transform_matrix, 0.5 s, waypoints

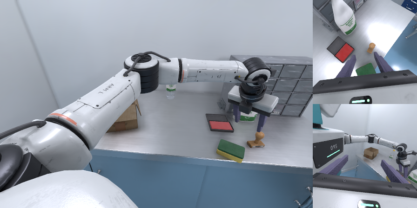R 312 -68 1228, -9 99 -14, 100 9 3, 128. L 690 199 1028, 46 -2 -89, 1 -100 3, 70. Camera 127 70 1384, 54 67 -51, 78 -63 0
right matrix: -0.042 0.995 -0.089 0.312 0.139 0.094 0.986 -0.068 0.989 0.029 -0.143 1.228; gripper: 0.128
left matrix: 0.888 0.015 0.460 0.690 0.028 -0.999 -0.023 0.199 0.459 0.033 -0.888 1.028; gripper: 0.070

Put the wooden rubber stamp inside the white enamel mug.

right matrix: -0.042 0.995 -0.090 0.312 0.138 0.095 0.986 -0.068 0.989 0.029 -0.142 1.228
left matrix: 0.869 -0.110 0.482 0.714 -0.096 -0.994 -0.054 0.164 0.485 0.000 -0.874 1.025
